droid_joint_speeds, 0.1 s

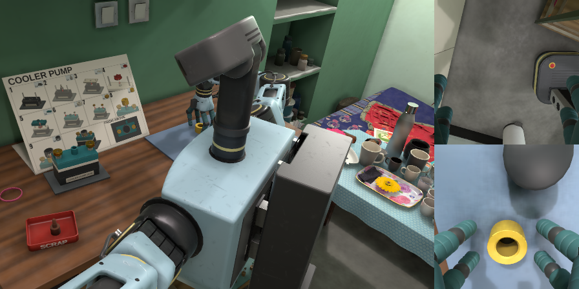R joints 58 85 -68 71 -89 79 9, 400 -612 32, 0 0 -100, -92 40 0, 57, tips 18 -37 131, 19 37 131, -19 37 131, -19 -37 131. L joints 30 119 -26 111 -64 87 -83, 337 470 221, 0 0 -100, 0 -100 0, 112, tips 19 66 131, 19 -66 131, -19 -66 131, -19 66 131. Torso joints 638. Base. Camera -160 576 811, 32 -78 -55, -89 -44 11

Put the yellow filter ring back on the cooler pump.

[-0.02, -0.01, -0.01, -0.01, 0.00, -0.03, 0.00, 0.49, 0.000, 0.000, 0.000, 0.000, 0.000, 0.000, 0.000, 0.000, 0.000, 0.000, 0.000, 0.000, 0.00, 0.00, 0.00, 0.00, 0.00, 0.00, 0.00, 0.00, 0.000, 0.000, 0.000, 0.000, 0.000, 0.000, 0.000, 0.000, 0.000, 0.000, 0.000, 0.000, 0.000, 0.000, 0.000, 0.00]
